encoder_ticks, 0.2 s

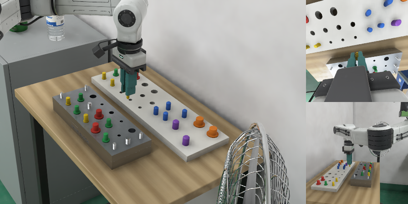R joints -59 80 88 107 -81 -95 -48, 751 33 895, 0 0 -100, 0 -100 0, 11. Torso joints 355. Base. Camera 120 -882 1560, 52 66 -54, 80 -59 5
1376,2963,3044,3271,1121,967,1504,11,355,0,0,2048

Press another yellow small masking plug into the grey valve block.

1399,2949,3047,3349,1124,952,1404,0,355,0,0,2048
